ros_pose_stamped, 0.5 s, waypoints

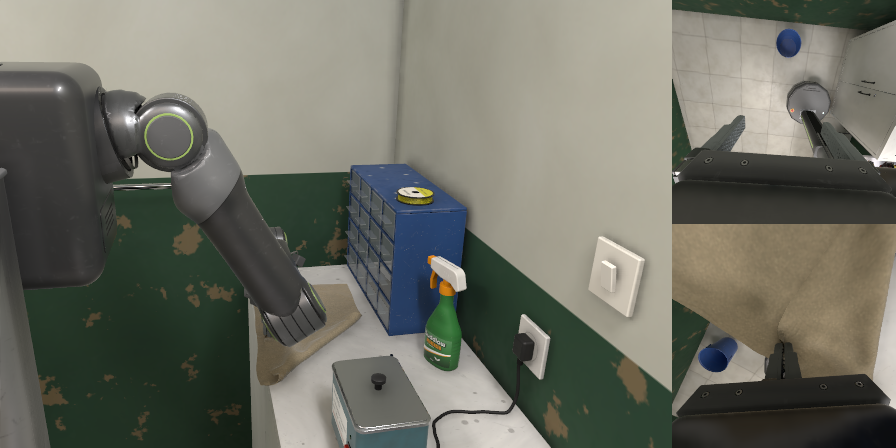R 379 -401 916, 0 0 -100, -77 -64 0, 2. L 311 320 1370, 0 0 -100, 0 -100 0, 110. Camera -749 -281 1576, 92 -22 -34, -22 -98 3
right_pose: {position: {x: 0.3788, y: -0.4007, z: 0.9160}, orientation: {x: -0.906, y: 0.424, z: 0.000, w: 0.001}}
right_gripper: {position: 0.0019}
left_pose: {position: {x: 0.3109, y: 0.3197, z: 1.3703}, orientation: {x: -1.000, y: 0.000, z: 0.001, w: 0.000}}
left_gripper: {position: 0.1100}

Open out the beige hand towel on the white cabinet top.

right_pose: {position: {x: 0.3088, y: -0.4738, z: 1.0370}, orientation: {x: -0.899, y: 0.399, z: -0.045, w: 0.177}}
right_gripper: {position: 0.0003}
left_pose: {position: {x: 0.3102, y: 0.3185, z: 1.3708}, orientation: {x: -1.000, y: 0.000, z: 0.001, w: 0.000}}
